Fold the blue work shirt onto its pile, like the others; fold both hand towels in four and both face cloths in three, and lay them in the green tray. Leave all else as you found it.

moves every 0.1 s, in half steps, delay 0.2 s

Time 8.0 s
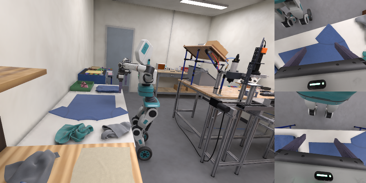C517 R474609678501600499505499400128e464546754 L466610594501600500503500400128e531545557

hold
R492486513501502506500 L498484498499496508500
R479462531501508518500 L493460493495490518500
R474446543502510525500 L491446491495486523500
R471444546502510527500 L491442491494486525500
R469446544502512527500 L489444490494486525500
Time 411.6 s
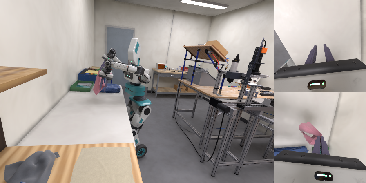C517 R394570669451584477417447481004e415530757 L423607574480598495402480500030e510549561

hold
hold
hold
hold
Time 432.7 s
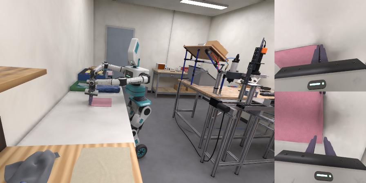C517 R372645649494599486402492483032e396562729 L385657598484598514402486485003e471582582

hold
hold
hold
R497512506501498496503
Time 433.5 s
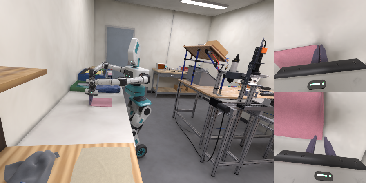C517 R371648653499599488402497482035e396565730 L385657598484598514402486485003e471582582

R497548508503496492500e497524490
R499538504501496496500e497514490
R500526502500498500505
R500514502
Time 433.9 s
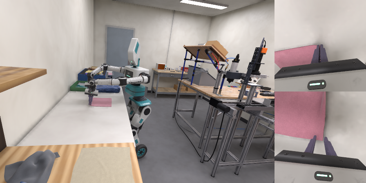C517 R370658654506599490402503478030e395570728 L385657598484598514402486485003e471581583

R500504502500500500500
hold
R500498500
hold
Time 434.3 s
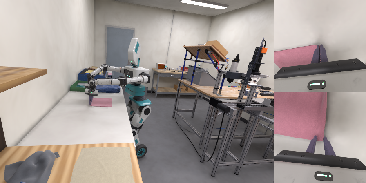C517 R370659655506599490402503478030e395571728 L385657598484598514402486485003e471581583

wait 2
R500502500
R500504500
R500506500
R500506498
R500508498
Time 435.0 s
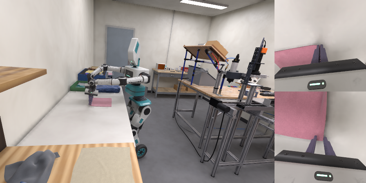C517 R370660655505599490402503478030e395571728 L385657598484598514402486485003e471581583

R500508500
R500508500
hold
R500508500500500500497
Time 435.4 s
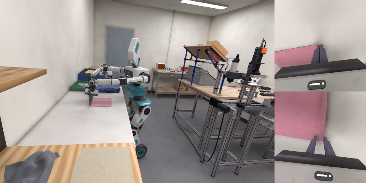C517 R370661655505599490402503478031e395572727 L385657598484598514402486485003e471581583

R500508500500500500496
R500506500500500500509
hold
hold
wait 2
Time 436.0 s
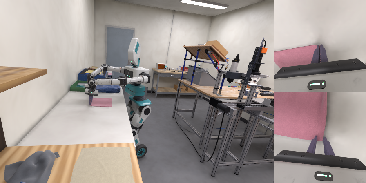C517 R370661655506599490402504478027e395572727 L385657598484598514402486485003e471581583

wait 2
R502508500500500500490
R502508500500500500490
R502508500500500500490
hold
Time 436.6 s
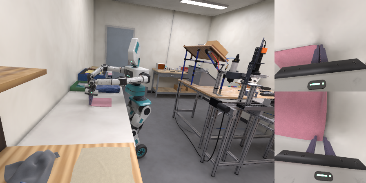C517 R370661655506599490402503478029e395572727 L385657598484598514402486485003e471581583

R500508500500498500490
R500508500500498500490
R500508500500500502490
R500508502500500502494
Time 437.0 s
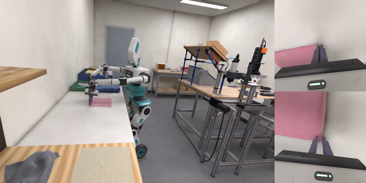C517 R370661654506599490403504478012e395572727 L385657598484598514402486485003e471581583

R500508502500500500494
R500508502500500500494
hold
R500508502
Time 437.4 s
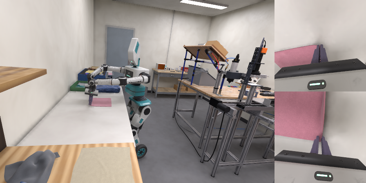C517 R370661654505599490403503478005e395572727 L385657598484598514402486485003e471581583

hold
hold
R500508502502500500490
hold
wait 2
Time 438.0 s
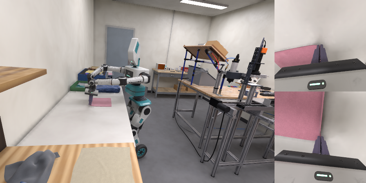C517 R370660654505599490403503478003e395572727 L385657598484598514402486485003e471581583

hold
R502508502
hold
hold
R500508502500500498500
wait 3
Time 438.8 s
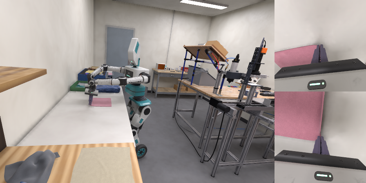C517 R370660654506599490403503478003e395572727 L385657598484598514402486485003e471581583

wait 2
R504496503499502506500 L498494500
R506482503497504510500 L500484500
R509468505494506513500 L504476501498498500500
R516460504493506517500 L510472501496498501500
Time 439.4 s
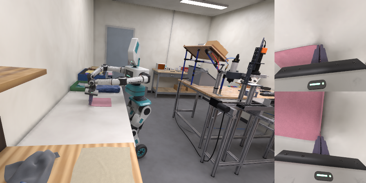C517 R370659654503599489402500479003e395570730 L385656598484598514402486485003e471581582

R521460505493506519500 L514472502496500501500
R529464506493506517500 L518472503497500504500
R535472507496504514500 L524474503497500506500
R539478508498500512500 L532478505499500508500
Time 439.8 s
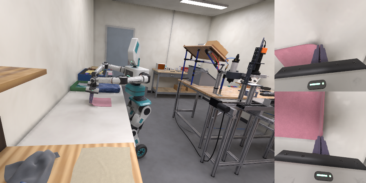C517 R374651656489598484402486484003e396562738 L387650598483598511402485484003e474576578

R541484508501500510500 L538484505499498510500
R543492508499502510500 L540492506498498512500
R545502509498502512500 L542500506498500512500
R543508510498500512500e505486497 L542508506500500512500e548494463
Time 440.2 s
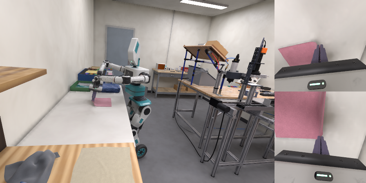C517 R383646657479596482404477485002e397558741 L395646599476597508404477484003e484574569

R541512510498500514500 L542514506500500512500
R539518510500500514500 L539516508498500514500
R537524507500502514500 L535522507498498514500
R533528507498502514500 L534528505498498514500
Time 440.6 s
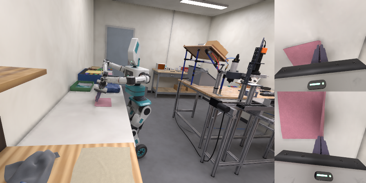C517 R392648659469593480407466486002e398556739 L404648601466594507407468484003e495573561

R527532506498500516500 L530532504498500514500
R523536505498500514500 L524534503498500514500
R516530502499502510500 L516530502498500512500
R508522501499502506500 L508520501499500508500
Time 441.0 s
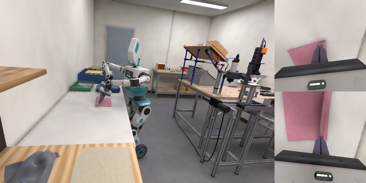C517 R399654661459589479411456488002e396560733 L411654602456590505411457484003e503577557

R504512501 L504512501
hold
hold
hold
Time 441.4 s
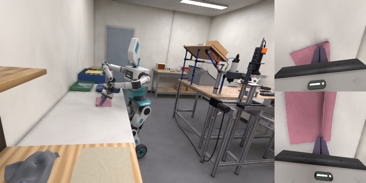C517 R401658661455587479413452489002e396562730 L412658603452588505413453484003e505580557

L490500499
L482500495
L488500498
L496500499
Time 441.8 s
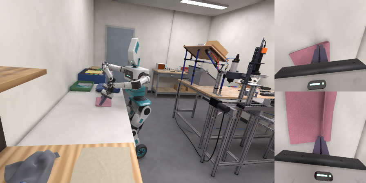C517 R401658661455587479413452489002e396562730 L410658602452588505413453484003e503580557

hold
hold
R500502500500500502528 L500500500502498500527
hold
L500500500500500500500
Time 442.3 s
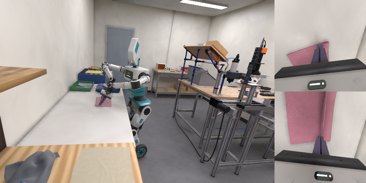C517 R401658661455587479413452489002e396563730 L410658602452588505413453483003e503580557

hold
hold
hold
hold
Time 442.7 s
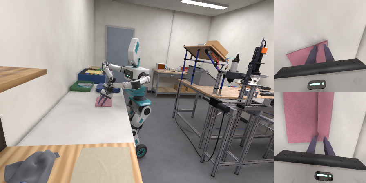C517 R401657661454586479414451489029e396562730 L410657602452587505413453483030e503580557

hold
R505504505501500496500 L504496501
R512490504501498494500e503482508 L510484501500500498500
R520470503501498490500 L518470503501500492500
R528454504502498484500 L530456504502502484500
R535450507503498480500 L541454508503502478500
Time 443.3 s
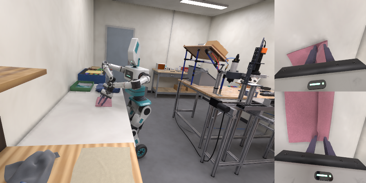C517 R402655661457588479412454488030e397559731 L412655602453588505413455483030e504578557

R541456508503498476500 L549456507503502476500e502462502
R547470509506498473500 L556468506504500474500e502466502
R553486512508496473500 L562488507502500470500
R557506514508496475500 L563508509502498472500
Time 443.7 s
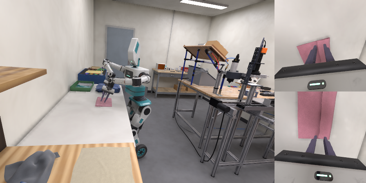C517 R411645663472594480406469486030e398553738 L421646604468594508406469483030e506570557

R557524512509496477500 L561522511502498474500
R549528511509496481500 L553528510501498478500
R533524507504496486500 L537526507500498486500
R520516505 L522518503499498492500
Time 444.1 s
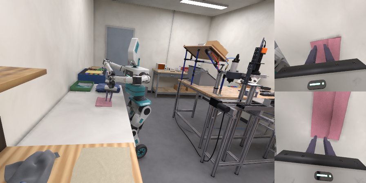C517 R423648666490599486403487481030e398556737 L435648606487599509402489482030e505570557

hold
hold
L500500500
hold
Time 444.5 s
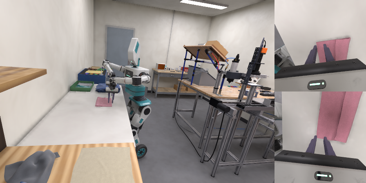C517 R427651667494599487402492480030e397557737 L439651607492599509402494481030e505571557

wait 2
R498500498
hold
R500500500502500498500
hold
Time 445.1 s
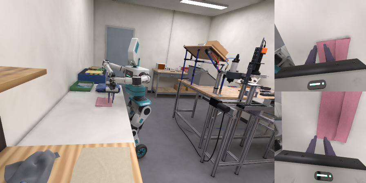C517 R426650666494599487402492480030e397557737 L439651607492599509402494481030e505571557

R500500500500500500500
R500502500 L500502500
R502510500e501498494 L502510502
R504520501 L504520503500502500500
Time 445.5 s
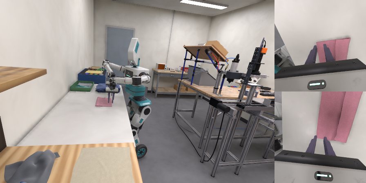C517 R426651667495599488402492480030e397557737 L439651607492599509402494481030e505571557

R506528499 L506530503
R506534499 L507534505
R506530501 L505528505e493506503
R504520501498500500500 L504520503
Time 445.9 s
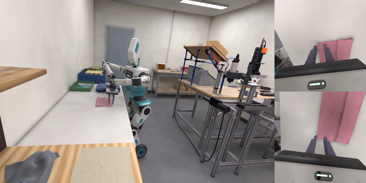C517 R428657666495599488402492480030e396560734 L440657607492599509402494481030e505574557

L502510500500502500500
R500502500
hold
hold
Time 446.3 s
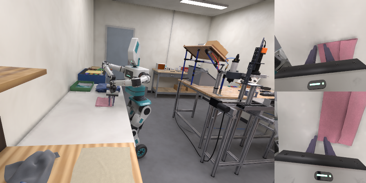C517 R428659666495599487402492480030e396561733 L441660608493599509402494482030e504574557

R500502500 L500502500
R500504500 L500504500
R500504500 L500506500
R500504500 L500506502
R500506500 L500506502
R500506500 L500506500
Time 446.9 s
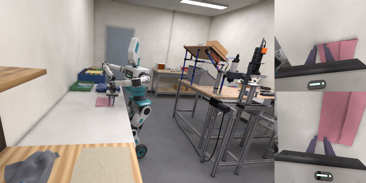C517 R428660666495599487402492480030e396562733 L441660608493599509402494482030e504575557

R498506498 L500506500
R498506498 L500506500
hold
L500506500
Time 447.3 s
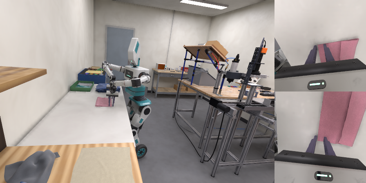C517 R428661666495599487402492480030e396562733 L441661608492599508402494482030e504575557

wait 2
R500506500500500500490 L500506500500500500470
R500506500500500500490
R500506500500500500490
hold
R498504500500500500490
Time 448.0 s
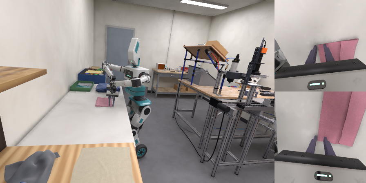C517 R428661666494599487402492480030e396562733 L441661608492599508402493482030e504575557

R500504500500500498490
R500506500500500498492
R498506500500500500493 L500510498
R498506500500500500495 L500508498
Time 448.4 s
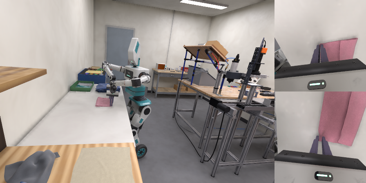C517 R428660666495599487402492480011e396562733 L441660608492599508402493482005e504575557

R498506500500500498495 L501508496500500498500
L501508496
R498506502502500500500
L503508496
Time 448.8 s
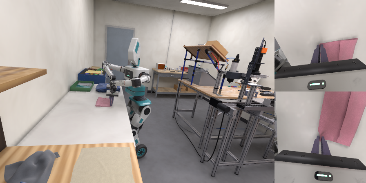C517 R428660666495599487402492480009e396562733 L440660608492599509402493482005e504575557

hold
L501506496
hold
hold
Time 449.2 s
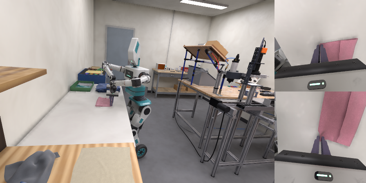C517 R428660666495599487402492480009e396562733 L441660608492599509402493482004e504575557

hold
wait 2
R496494499502502498500 L501496496499500496500
R494482499503502494500 L497484495497500493500
R492472501503504492500 L491472495497500490500
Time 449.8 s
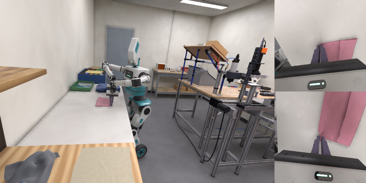C517 R428659666495599488402492480005e396562733 L440659608493599509402494482003e504574557

R488464498505504491500 L484460496497502490500
R482464495505504491500 L478458497497502492500
R477468495503502492500 L472464496499500492500
R472474496501500492500 L466470495501500492500
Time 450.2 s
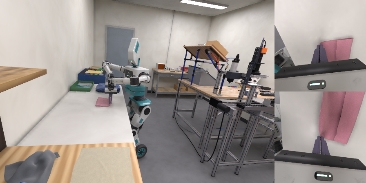C517 R425653665501600491401500483004e397559736 L437652607500600507401501483003e499571560

R470478496501500494500 L461474492501500492500
R466486497501500494500 L459482492501500494500
R464492495501500492500 L457490492501500494500
R462498495501500492500 L455496491501500494500
